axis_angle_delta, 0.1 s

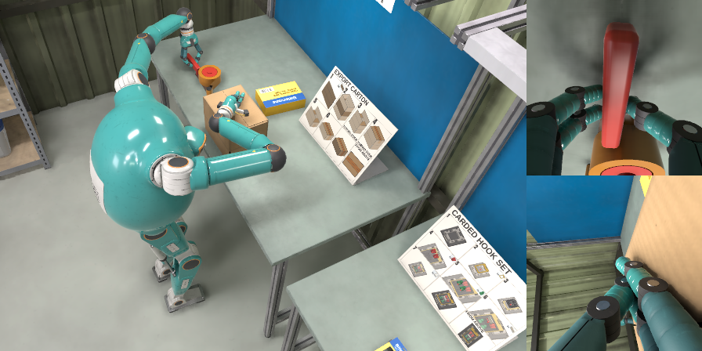R 425 174 215, 69 69 -19, -13 -13 -98, 0, tips 0 19 145, 12 10 156, -12 8 155. L 396 646 35, 3 -26 -96, 99 12 0, 17, tips 0 17 145, 12 -17 146, -12 -17 147. Base. Camera -227 -1187 1571, 32 54 -78, 89 -44 6

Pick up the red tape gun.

right position: 0.0 0.0 -0.9; rotation: 0.47 0.83 -0.31 0.3; thumb: 0.0 1.9 -1.4; index: 0.0 -2.0 -0.6; middle: 0.0 -1.8 -0.6
left position: 0.1 -0.1 0.4; rotation: -0.96 0.25 0.13 0.3; gripper: 0.3; thumb: 0.0 -1.1 -0.4; index: 0.0 0.7 -0.2; middle: 0.0 1.2 -0.4
base: 0.0 0.0 0.0
